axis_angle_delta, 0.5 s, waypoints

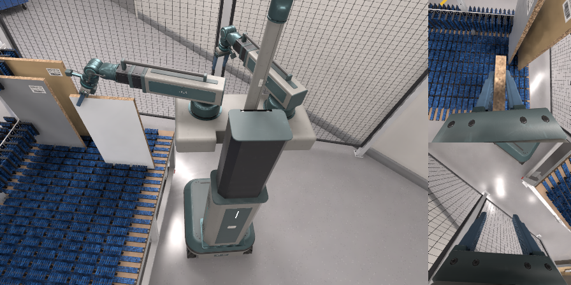R 514 45 1082, 16 7 -98, -41 91 0, 60. L 187 744 1109, 9 49 -87, 100 -6 7, 21. Camera -801 306 2076, 60 -14 -79, -10 -99 10

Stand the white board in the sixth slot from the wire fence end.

right position: 0.0 -0.1 0.1
left position: 0.6 3.0 -0.1; rotation: -0.64 -0.19 0.75 1.5; gripper: 0.0
